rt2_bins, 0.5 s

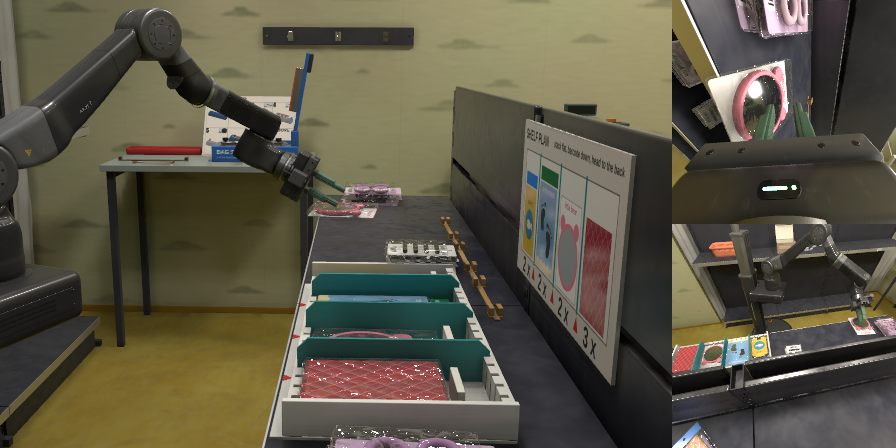R 731 -382 37, 25 -86 -45, 13 -44 89, 26. Base. Camera -819 -1061 342, 89 39 -22, 40 -92 0

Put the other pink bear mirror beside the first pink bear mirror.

0 124 136 128 128 128 128 193 128 128 128
